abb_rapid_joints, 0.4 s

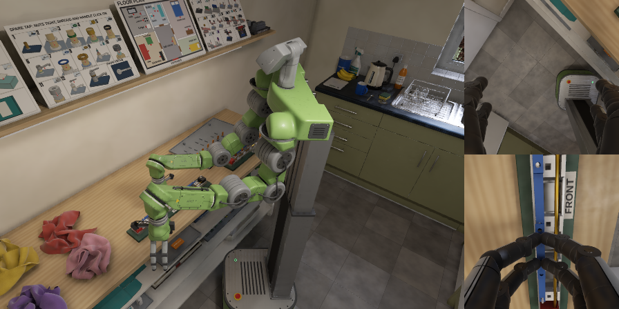R joints -23 25 19 59 134 129 16, 563 3 938, 0 0 -100, -76 65 0, 0, tips 18 -6 146, 18 6 147, -18 6 146, -18 -9 147. L joints 29 2 93 23 73 -163 134, 480 423 1146, 0 0 -100, 0 -100 0, 126, tips 18 74 147, 18 -74 147, -18 -74 147, -18 74 147. Torso joints 820. Base. Camera 311 1092 2068, -6 -80 -60, -100 4 5
T_ROB_R: MoveAbsJ [-22.6,25.0,18.7,59.5,133.5,128.9,16.5], vmax, fine, tool0;
T_ROB_R: g_MoveTo 0.0;
T_ROB_R: Set_thumb [18.3,-6.2,146.1];
T_ROB_R: Set_index [18.4,5.8,146.5];
T_ROB_R: Set_middle [-18.4,6.0,146.3];
T_ROB_R: Set_ring [-18.4,-8.6,146.6];
T_ROB_L: MoveAbsJ [29.4,1.7,93.5,22.7,73.1,-162.7,133.6], vmax, fine, tool0;
T_ROB_L: g_MoveTo 126.1;
T_ROB_L: Set_thumb [18.4,74.0,146.6];
T_ROB_L: Set_index [18.4,-74.1,146.5];
T_ROB_L: Set_middle [-18.4,-74.1,146.5];
T_ROB_L: Set_ring [-18.4,74.1,146.5];
Set_torso [819.5];
Set_base [0.0,0.0,0.0];

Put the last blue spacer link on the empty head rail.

T_ROB_R: MoveAbsJ [-22.4,24.7,18.8,59.7,133.4,129.1,16.1], vmax, fine, tool0;
T_ROB_R: g_MoveTo 0.1;
T_ROB_R: Set_thumb [18.3,5.3,140.7];
T_ROB_R: Set_index [18.4,-13.7,136.0];
T_ROB_R: Set_middle [-18.4,-12.3,136.3];
T_ROB_R: Set_ring [-18.4,11.2,136.4];
Set_base [-0.1,-0.1,0.0];
